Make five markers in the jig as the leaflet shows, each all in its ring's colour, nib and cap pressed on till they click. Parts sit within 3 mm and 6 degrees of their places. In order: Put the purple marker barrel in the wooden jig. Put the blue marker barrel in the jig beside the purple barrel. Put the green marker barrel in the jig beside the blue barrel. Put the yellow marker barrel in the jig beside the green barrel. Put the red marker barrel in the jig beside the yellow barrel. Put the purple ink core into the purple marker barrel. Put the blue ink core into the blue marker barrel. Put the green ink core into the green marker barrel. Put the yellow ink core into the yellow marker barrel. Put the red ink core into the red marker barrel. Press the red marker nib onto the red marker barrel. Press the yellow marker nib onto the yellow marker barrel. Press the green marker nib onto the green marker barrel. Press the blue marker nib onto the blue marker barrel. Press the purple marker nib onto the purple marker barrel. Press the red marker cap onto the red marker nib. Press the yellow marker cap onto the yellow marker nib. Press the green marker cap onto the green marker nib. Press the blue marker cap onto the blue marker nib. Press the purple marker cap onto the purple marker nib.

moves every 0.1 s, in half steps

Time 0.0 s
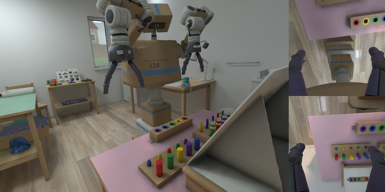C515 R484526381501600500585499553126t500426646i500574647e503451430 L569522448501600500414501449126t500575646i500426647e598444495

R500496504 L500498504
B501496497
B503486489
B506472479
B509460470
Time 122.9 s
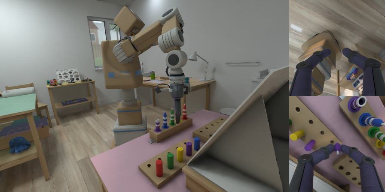C515 R532562386501600500514500599008t500488646i500513646e536461431 L565545594499600501591501459022t500520646i500480647e527457629

R415476555
R421490553e497482516
R440502539
R461508524
R481508513
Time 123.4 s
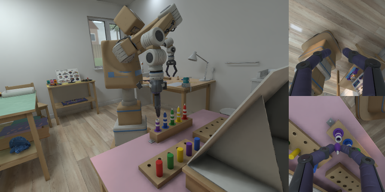C515 R515560398501600500514500599008t500488646i500513646e535457434 L565545594499600501591501459022t500520646i500480647e527457629

R492502504
hold
hold
R498502502
R498508502
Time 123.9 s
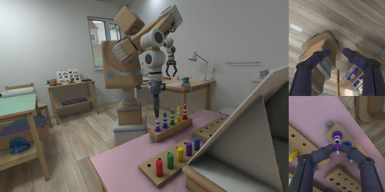C515 R514561398500600500514499599008t500488646i500513646e536457434 L565545594500600501591501459022t500520646i500480647e527457629

R496512502
R496514500
R498516500
R498516500
R498514500
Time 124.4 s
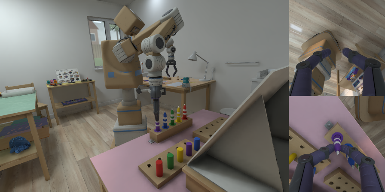C515 R514565398500600501514499599008t500488646i500513646e537461432 L565545594500600501591501459022t500520646i500480647e527457629

R498510500
R498508500
Rt500510495i500484493
R498502500t500504499i500494498
R498496502t500499500i500501500
Rt500497500i500503500
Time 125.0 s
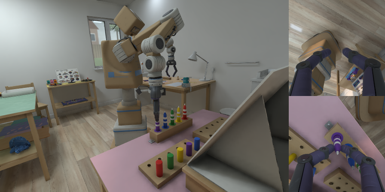C515 R514566398500600500514500599010t500488646i500514646e537461432 L565545594499600501591501459022t500520646i500480647e527457629

Rt500495500i500504500
Rt500490500i500508500
R498496500t500492501i500506501
Rt500496500
R498494500
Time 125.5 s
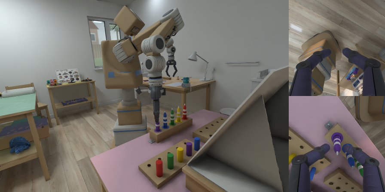C515 R514566398500600501514499599027t500478646i500522646e537461432 L565545594500600501591501459022t500520646i500480647e527457629

R498478502
R498458502
R498430498
R495418486
R493446454
